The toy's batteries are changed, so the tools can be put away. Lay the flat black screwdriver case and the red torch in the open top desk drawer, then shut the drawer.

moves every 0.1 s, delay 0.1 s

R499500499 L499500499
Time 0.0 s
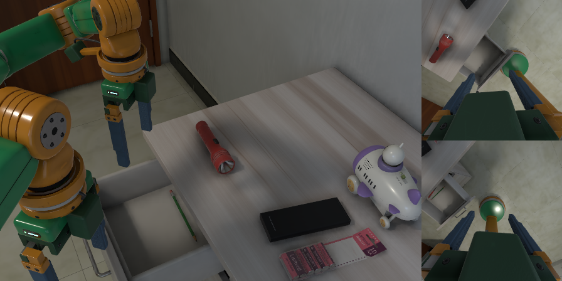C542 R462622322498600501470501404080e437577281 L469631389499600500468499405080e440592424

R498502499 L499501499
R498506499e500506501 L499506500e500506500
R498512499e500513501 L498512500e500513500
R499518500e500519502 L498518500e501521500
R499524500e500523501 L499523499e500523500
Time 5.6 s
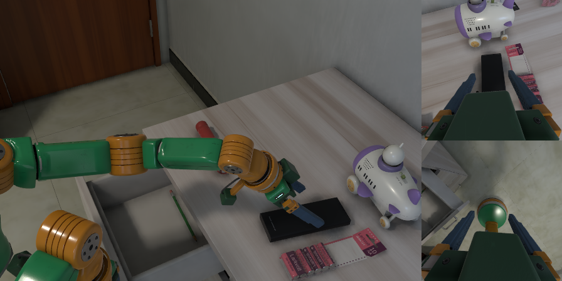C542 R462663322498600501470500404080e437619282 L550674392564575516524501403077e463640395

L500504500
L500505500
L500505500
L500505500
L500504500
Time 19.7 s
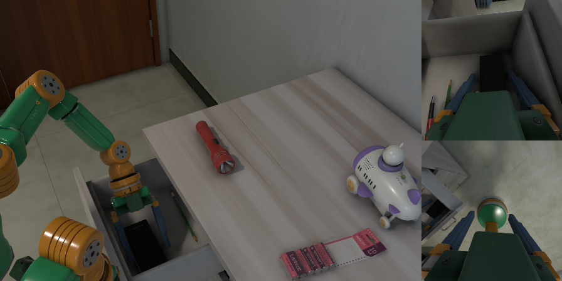C542 R462666322498600501470500404080e437621281 L466718395530576442411501455074e415633432

L499464499501500500500
L499463500502500501500
L499463504504500501500
L499463507505500501469
L499465509506500502500
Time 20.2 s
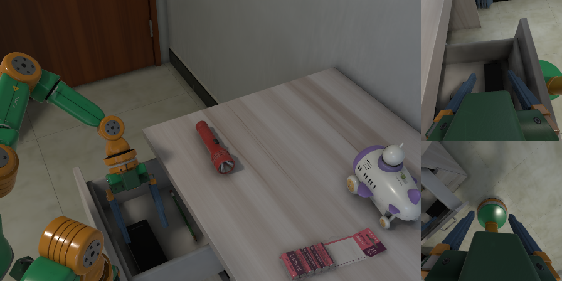C542 R462666322498600501470500404080e437621281 L466700396529578445411502455074e407623431

L500466511507500503500
L503467514509499502500
L507469517509499502500e502482494
L510472520510500502500e507486496
L513475521510500501500e510491498
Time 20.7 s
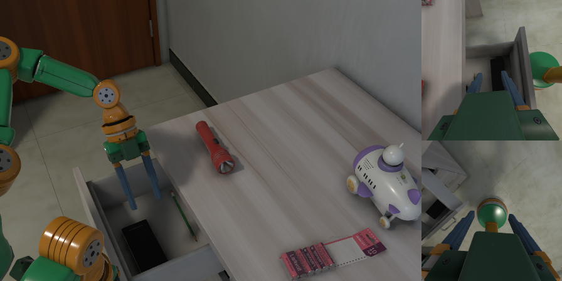C542 R462666322498600501470500404080e437621281 L468682403526587459411505454043e404612428

L515477524510500501500e512494499
L516479527510500501500
L518483529511500500500
L519486529512500500500
L519492530512500500500
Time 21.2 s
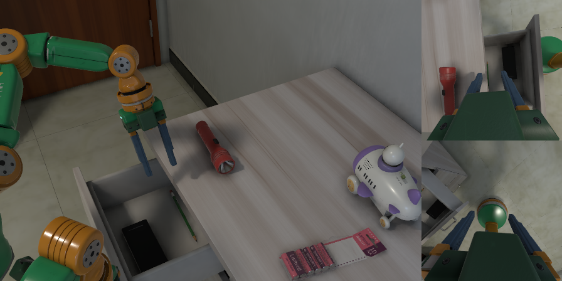C542 R462666322498600501470500404080e437621281 L477671418524595477411512457043e413609427

L520497530512501500500
L522500530512501500500
L524500531512501500500e528506498
L524501532511501499500e528507497
L523502532510501499500e528509495
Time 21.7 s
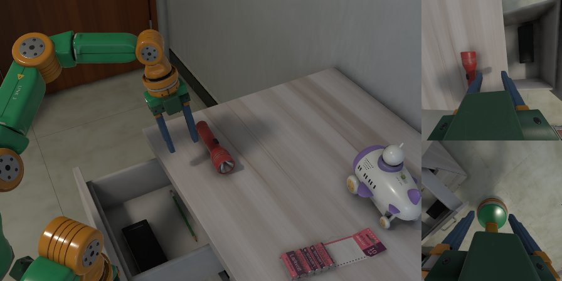C542 R462666322498600501470501404080e437621281 L489669434522598497409519462043e427612426

L519502528509501499500
L515503523507501499500
L512502516505500499500
L508502511504500499500
L504500506
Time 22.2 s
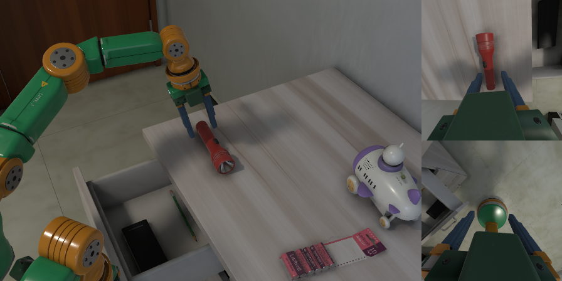C542 R462666322498600501470500404080e437621281 L497671446521597507409522466043e437614423

hold
hold
hold
hold
hold
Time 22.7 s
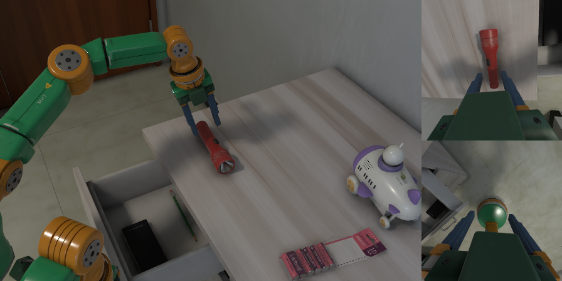C542 R462666322498600501470500404080e437621281 L498671447522597509409524466043e437614422

L498500499
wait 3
L498501499
L498502499
L499503499
L499505500
L500506500
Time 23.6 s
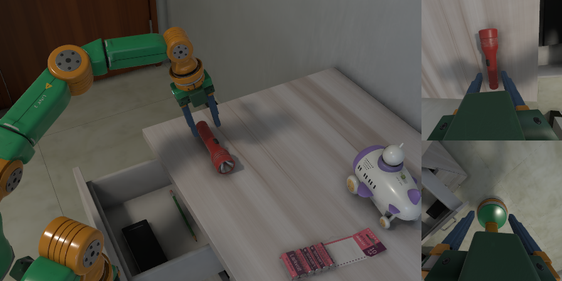C542 R462666322498600501470500404080e437621281 L498672447522597509409524466043e438615423

L500505500
L499505500
L499505499
L500505499
L500505499
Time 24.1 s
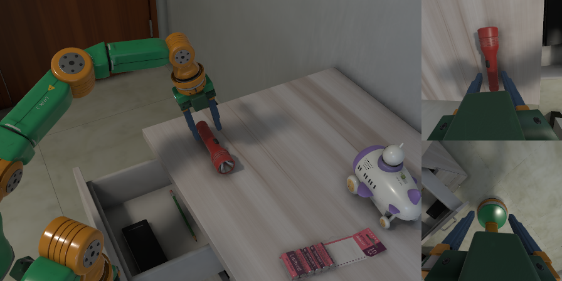C542 R462666322498600501470500404080e437621281 L499675447522597509409524466043e438616423

L499505499
L499505499
L500505500
L500505500
L499505499
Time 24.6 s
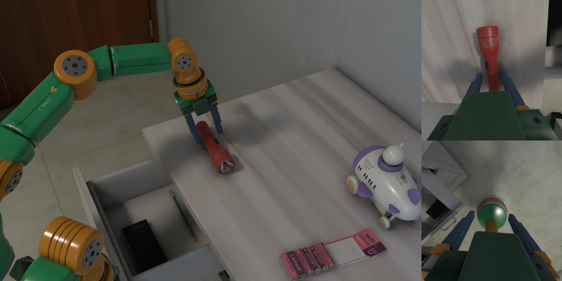C542 R462666322498600501470500404080e437621281 L500678448522597508409524466043e439618422

L499505499
L499505499
L499505500
L499504500
L499504500
